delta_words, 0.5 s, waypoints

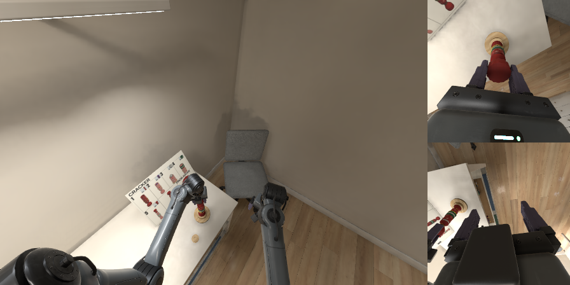R 220 708 231, 0 100 0, 78 0 -62, 94. L -78 804 330, 4 100 2, 99 -4 14, 47. Base. Camera 1027, 0 71 70, 100 0 0

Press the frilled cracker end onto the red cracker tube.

R right 0 L down 4 close 10
